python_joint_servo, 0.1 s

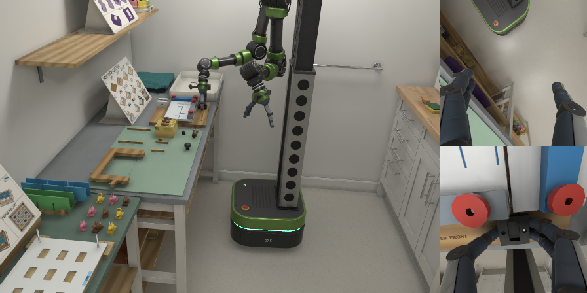R joints -26 3 82 36 -70 108, 438 15 37, 0 -3 -100, -1 -100 3, 43, tips 0 -30 144, 12 30 146, -12 30 146. L joints 65 -18 125 -38 -98 -112, 135 487 168, 0 -6 -100, -78 62 -4, 126, tips 0 75 145, 12 -74 147, -12 -74 147. Torso joints 816. Base. Camera 270 2298 949, 2 -89 -46, -100 -4 3
right.servo_j([-0.446, 0.055, 1.436, 0.635, -1.226, 1.885])
right.gripper.move(0.043)
right.move_thumb(0.000, -0.030, 0.144)
right.move_index(0.012, 0.030, 0.146)
right.move_middle(-0.012, 0.030, 0.146)
left.servo_j([1.128, -0.308, 2.175, -0.659, -1.703, -1.963])
left.gripper.move(0.126)
left.move_thumb(0.000, 0.075, 0.145)
left.move_index(0.012, -0.074, 0.147)
left.move_middle(-0.012, -0.074, 0.147)
torso.move(0.816)
base.move(0.000, 0.000, 0.000)

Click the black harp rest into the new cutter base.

right.servo_j([-0.445, 0.069, 1.366, 0.641, -1.186, 1.853])
right.gripper.move(0.029)
right.move_thumb(0.000, 0.001, 0.132)
right.move_index(0.012, 0.001, 0.136)
right.move_middle(-0.012, 0.001, 0.137)
left.servo_j([1.121, -0.304, 2.174, -0.662, -1.710, -1.960])
torso.move(0.815)
